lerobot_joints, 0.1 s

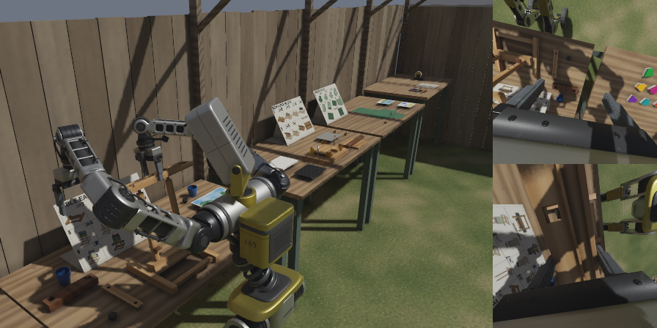R joints 124 -5 -114 46 139 -105 -45, 470 11 387, -18 -1 -98, -98 -3 18, 72. L joints 1 128 25 89 130 -111 15, 326 397 477, 0 0 -100, 0 100 0, 110. Torso joints 369. Base. Camera -712 946 1036, 56 -73 -38, -79 -61 0
{"right_j1.pos": 124.3, "right_j2.pos": -4.8, "right_j3.pos": -113.7, "right_j4.pos": 45.6, "right_j5.pos": 139.2, "right_j6.pos": -105.0, "right_j7.pos": -44.6, "right_grip.pos": 66, "left_j1.pos": 0.7, "left_j2.pos": 127.7, "left_j3.pos": 25.0, "left_j4.pos": 89.1, "left_j5.pos": 130.4, "left_j6.pos": -110.7, "left_j7.pos": 15.3, "left_grip.pos": 100, "t1.pos": 369.0, "forward.pos": 0.0, "left.pos": 0.0, "turn_left.pos": 0.0}

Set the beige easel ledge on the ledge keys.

{"right_j1.pos": 124.1, "right_j2.pos": -4.2, "right_j3.pos": -113.5, "right_j4.pos": 47.1, "right_j5.pos": 138.9, "right_j6.pos": -104.0, "right_j7.pos": -44.1, "right_grip.pos": 56, "left_j1.pos": 0.7, "left_j2.pos": 127.7, "left_j3.pos": 25.0, "left_j4.pos": 89.2, "left_j5.pos": 130.4, "left_j6.pos": -110.7, "left_j7.pos": 15.3, "left_grip.pos": 100, "t1.pos": 369.1, "forward.pos": 0.0, "left.pos": 0.0, "turn_left.pos": 0.0}
